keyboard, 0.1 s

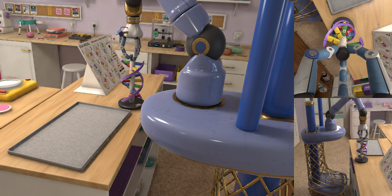R -56 262 1144, 0 100 0, -45 0 90, 24, tips 0 -21 146, 17 10 146, -18 11 146. Base. Camera 1270, 2 38 93, 100 -4 0

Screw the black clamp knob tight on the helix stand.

> e11 x15
